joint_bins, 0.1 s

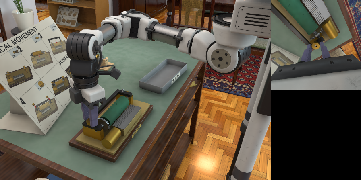R joints 13 93 -81 116 -83 97 -142, 549 308 936, 0 0 -100, -91 42 0, 30. Torso joints 604. Base. Camera 172 767 1391, 38 -76 -52, -89 -45 0

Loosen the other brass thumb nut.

128 129 128 128 129 128 132 69 128 128 128 128
